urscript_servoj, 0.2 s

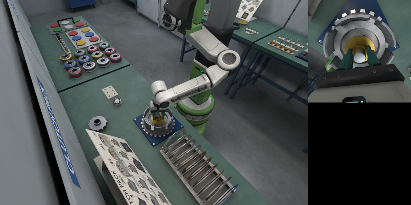R joints -97 80 119 113 -68 -69 97, 584 219 936, 0 0 -100, 87 -50 0, 41. Torso joints 576. Base. Camera 942 669 1721, -39 -53 -75, -81 58 1
servoj([-1.6973, 1.3884, 2.0684, 1.9751, -1.1841, -1.2019, 1.6961])
rq_move(143)
set_torso([0.576])
set_base([0.000, 0.000, 0.0000])

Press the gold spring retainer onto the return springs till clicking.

servoj([-1.6957, 1.3750, 2.0788, 1.9614, -1.1753, -1.1906, 1.7049])
rq_move(170)
set_base([0.000, 0.000, -0.0001])
